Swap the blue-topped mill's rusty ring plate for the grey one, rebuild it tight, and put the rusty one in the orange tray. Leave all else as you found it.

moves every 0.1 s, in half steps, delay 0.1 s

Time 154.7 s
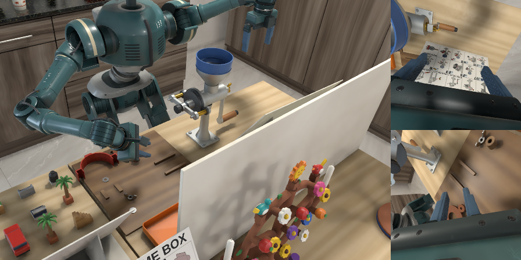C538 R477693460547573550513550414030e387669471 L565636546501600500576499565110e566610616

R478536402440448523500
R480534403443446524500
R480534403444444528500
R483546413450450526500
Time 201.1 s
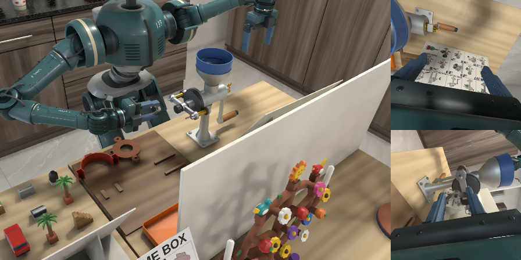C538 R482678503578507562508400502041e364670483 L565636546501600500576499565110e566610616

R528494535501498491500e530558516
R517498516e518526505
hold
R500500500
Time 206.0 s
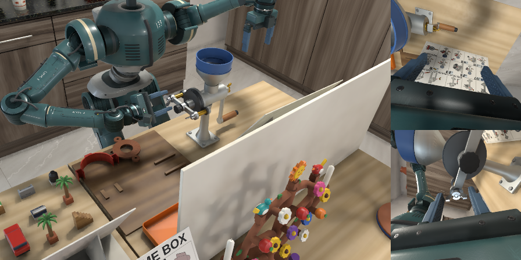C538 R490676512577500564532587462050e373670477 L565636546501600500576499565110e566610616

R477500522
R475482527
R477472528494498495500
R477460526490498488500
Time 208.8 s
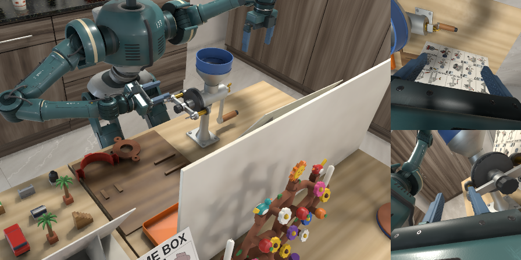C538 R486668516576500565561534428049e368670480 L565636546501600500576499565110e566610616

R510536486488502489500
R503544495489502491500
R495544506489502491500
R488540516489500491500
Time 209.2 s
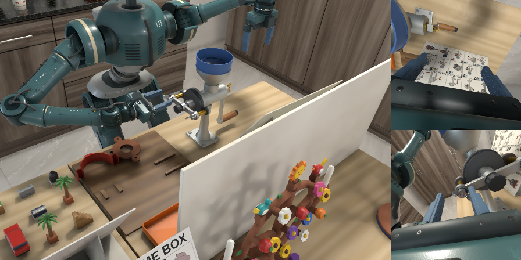C538 R488675514577500564562523425050e370674481 L565636546501600500576499565110e566610616

R480528523489500491500
R477512526489500491500
R479496526489500491500
R481484525489498491500
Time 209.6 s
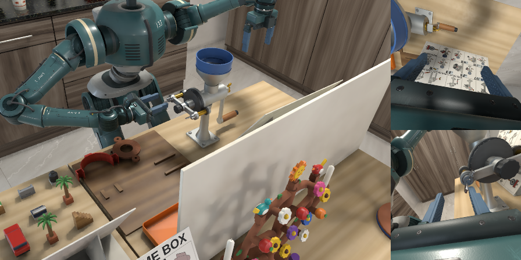C538 R484680519577500564563512423050e367675484 L565636546501600500576499565110e566610616

R488472516488498489500
R494464508488498489500
R503462497488500489500
R510468486489500491500
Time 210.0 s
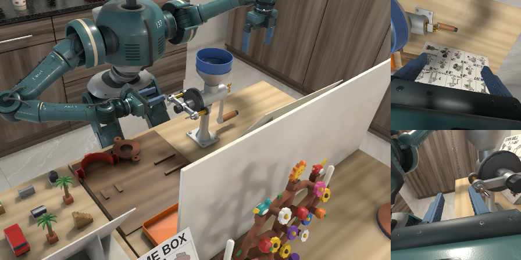C538 R482674521577500564564500423050e364673484 L565636546501600500576499565110e566610616

R517482480489500491500
R521496474488500489500
R521510474488502489500
R521524474488502489500
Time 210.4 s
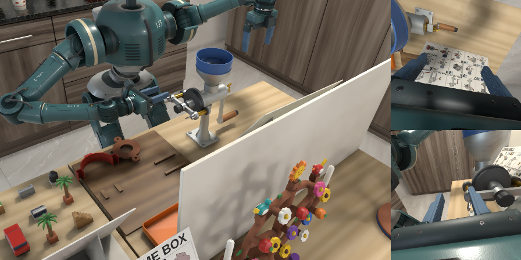C538 R486671517576500565564489424049e368674483 L565636546501600500576499565110e566610616

R515536481489502491500
R507544489489502491500
R500546500489500491500
R492540509489500491500
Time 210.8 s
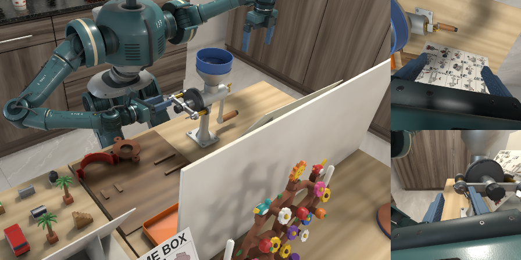C538 R488679514577500564562477425050e370679484 L565636546501600500576499565110e566610616

R484526517489500491500
R481514525489500491500
R477500526487500492500e477486507
R479484526487498492500e479478500
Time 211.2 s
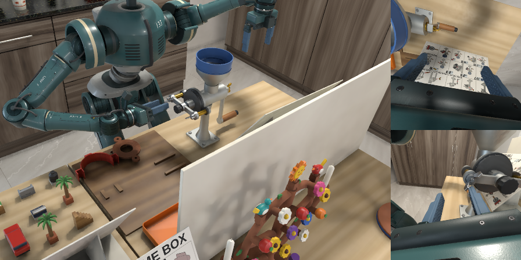C538 R485684518577500564560466427050e368682487 L565636546501600500576499565110e566610616

R485470519488498489500e487480498
R491464511488498489500
R500464500488500489500
R509470489489500491500
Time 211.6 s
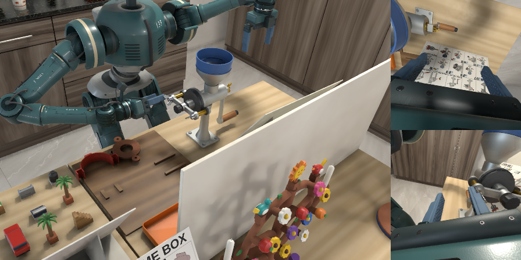C538 R482678521577500564557455432050e364677487 L565636546501600500576499565110e566610616

R517482480489500491500
R521494474488500489500
R526506471488502489500
R529518466490502488500
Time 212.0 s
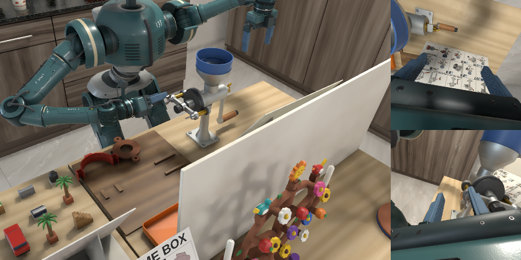C538 R485675518576501565555445437048e367678485 L565636546501600500576499565110e566610616

R529532466490504488500
R529546466489508491500
R532536467
R531516471500510508500
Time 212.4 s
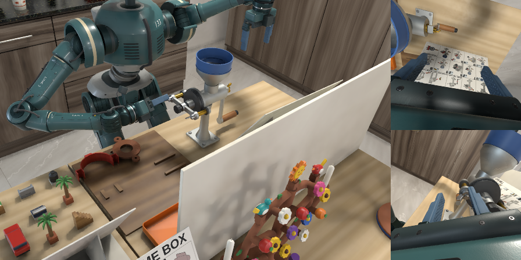C538 R486677516574496568548433444049e371684487 L564635547501600500576499565110e566610616

R535504477
R536496480
R530500482
hold
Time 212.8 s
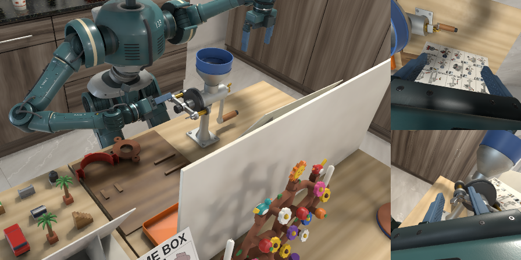C538 R489675515575498567548433443049e373685486 L565636546501600500576499565110e566610616

hold
hold
hold
hold
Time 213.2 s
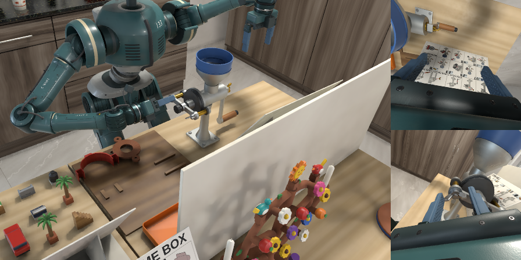C538 R492676514576499565549435441050e375684485 L565636546501600500576499565110e566610616

hold
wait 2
R498502501500500500460
R498502501500500500460
R500500500500500500460
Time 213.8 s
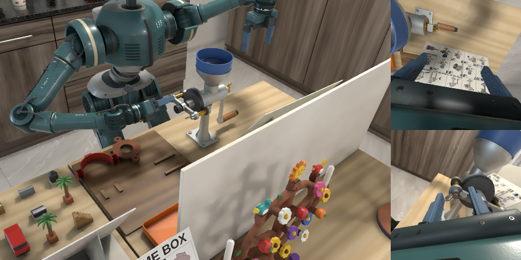C538 R491676514577500564549436441045e374684485 L565636546501600500576499565110e566610616

R501500502500500500490
R501500502512500513490
R501500502546500540490
R501500502574500563500
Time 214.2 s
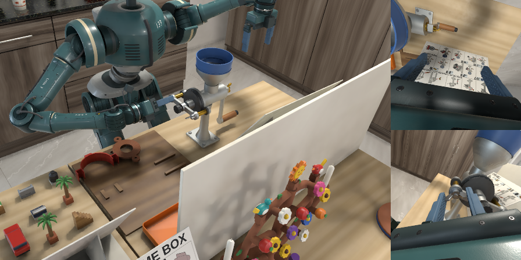C538 R491676514577500564551439439041e374684484 L565636546501600500576499565110e566610616

R500500500585500572500e497464478
R500500500577500566490
R500500500554500546490
R498502501534500529470
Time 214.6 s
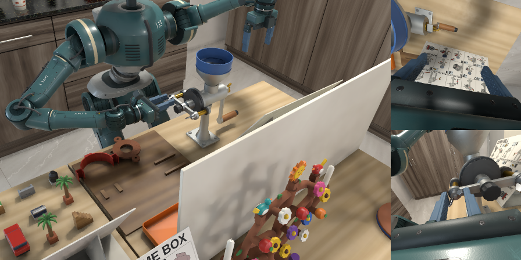C538 R492676513577500564564509423030e374677480 L565636546501600501576499565110e566610616

R500500500528500523500
R500500500494500495500
R500500500483500486500
hold
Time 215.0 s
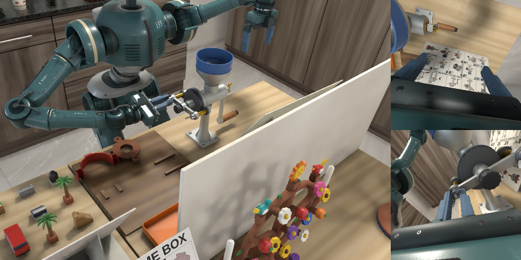C538 R492676514577500564561529426017e374676480 L565636546501600500576499565110e566610616

hold
hold
R500500500528500523500
R500500500557500547500
R500500500571500560500
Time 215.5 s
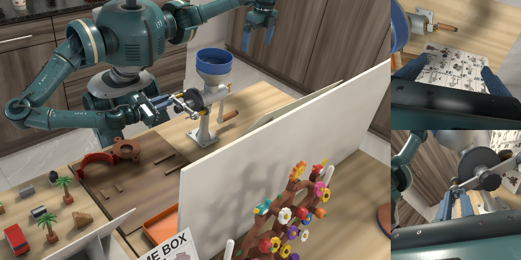C538 R492676514577500564560535428017e374676480 L565636546501600500576499565110e566610616

R500500500571500560500
R500500500563500554500
R500500500560500550500
R500500500560500550500
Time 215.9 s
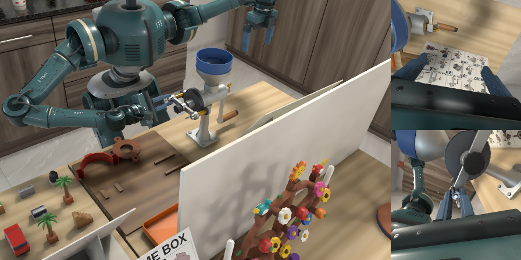C538 R492676513577500564533585460017e374671477 L565636546501600500576499565110e566610616

R500500500557498547500
R500500500540498536500e505480490
R502500499526500523500
R500500500497500497500
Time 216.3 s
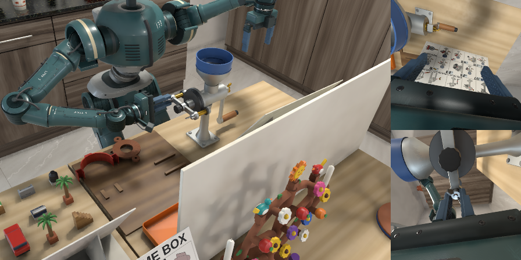C538 R492676513577499564504600496017e374668476 L565636546501600500576499565110e566610616

hold
hold
hold
hold
R499500498497500499526
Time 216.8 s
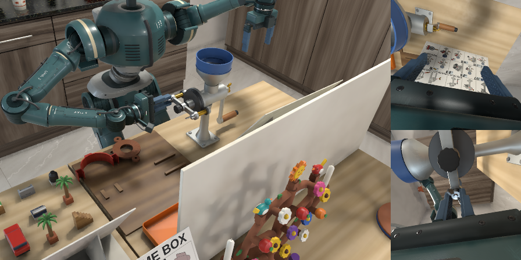C538 R492676513577499564505600495017e374668476 L565636546501600500576499565110e566610616

R497500497
R495500497
R492500494
R478500484
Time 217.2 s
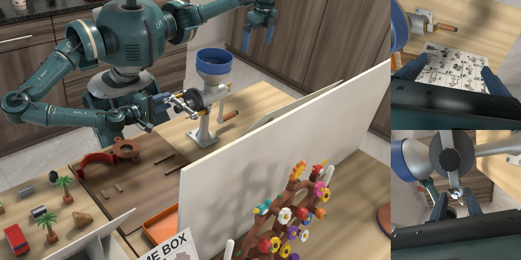C538 R491676513577500564505600495039e374667476 L565636546501600500576499565110e566610616

R462502472495498497500
R445508465472490492500
R434516464452480486500
R438522469438474482500
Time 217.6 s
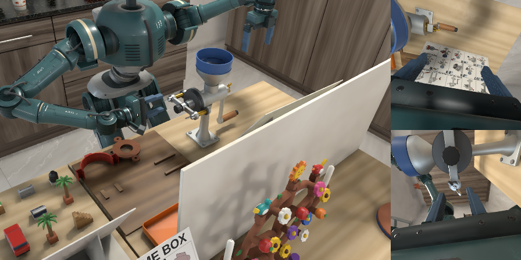C538 R483677507575503566508599486043e368663478 L565636546501600500576499565110e566610616

R444526476431472480500
R449528478426470479500
R451526478429470480500
R450526476431470480500
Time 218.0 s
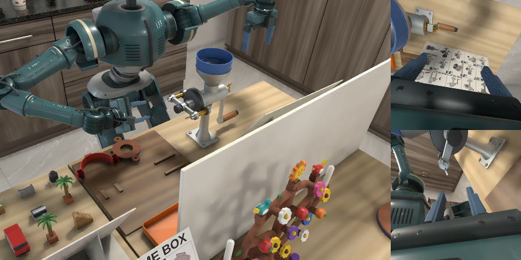C538 R470682502563529572529577443043e363656480 L565636546501600500576499565110e566610616

R450526474431466480500
R450524474433462479500
R448524474435458480500
R448524474438452484500
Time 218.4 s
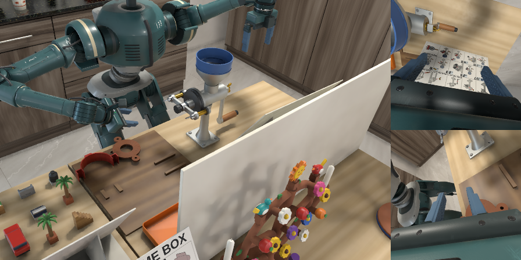C538 R459687496553556564555534424043e358651483 L565636546501600500576499565110e566610616

R448522474443448486500
R448522474446444489500
R450522474449442491500
R450522476452436494500
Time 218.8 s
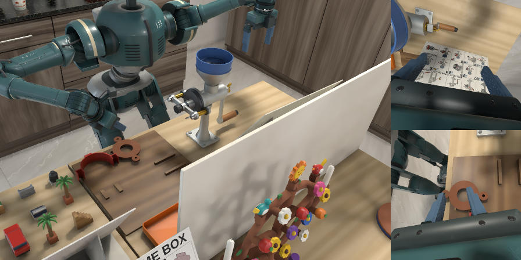C538 R448692491538577551583495445043e355647485 L565636546501600500576499565110e566610616

R450520476456434499500
R452518475459434502500
R452518475459432504500
R452518475459432504500
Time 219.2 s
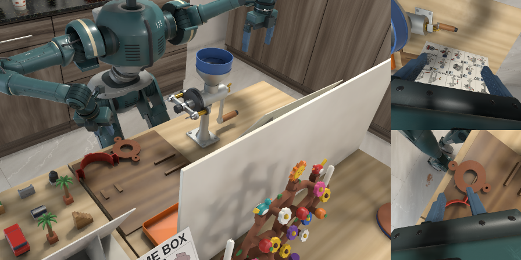C538 R437697485519592535598482496043e354646486 L565636546501600500576499565110e566610616

R455520476460432506500
R457528476460436506500
R463538476464440505500
R477544486478462503500
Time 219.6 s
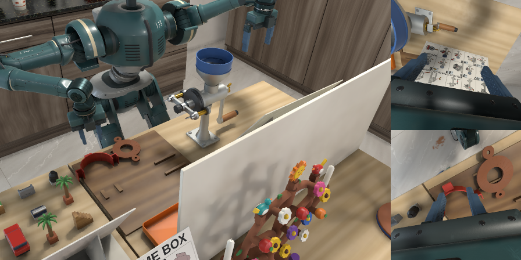C538 R427702480503600509587493549043e351643489 L565636546501600500576499565110e566610616

R490544495492484500500
R497528499498496501500
R500510500
hold
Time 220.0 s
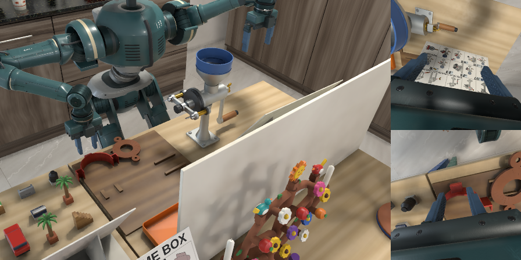C538 R423711478501600499577500564043e350642491 L565636546501600500576499565110e566610616

hold
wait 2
R502498499
R504498499
hold
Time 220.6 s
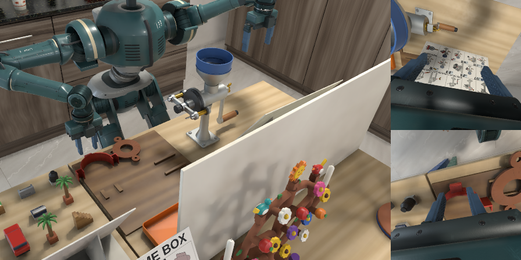C538 R423711478501600499577500564043e350642490 L565636546501600500576499565110e566610616

hold
hold
R497522503
R497542503
R497546503
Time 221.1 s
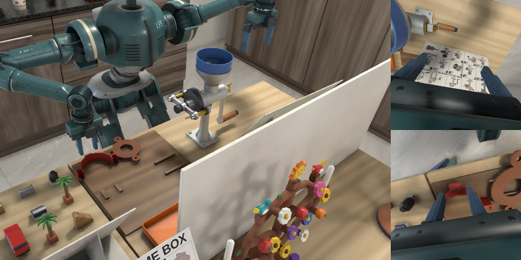C538 R424712478501600499577500564043e350643490 L565636546501600500576499565110e566610616

R500538500
R500524500
hold
hold
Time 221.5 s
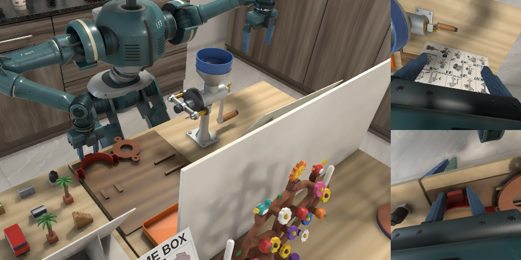C538 R423721478501600499577500564043e351645489 L565636546501600500576499565110e566610616

hold
R500500500500500500493
hold
R500500500500500500493
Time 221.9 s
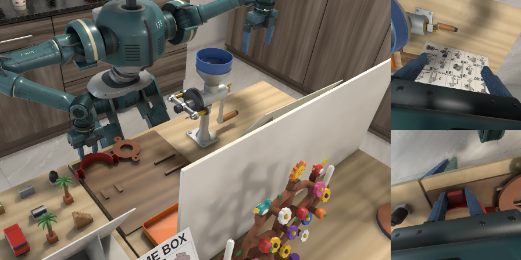C538 R423721478501600499577500564036e351645489 L565636546501600500576499565110e566610616

hold
R500500500500500500493
hold
hold
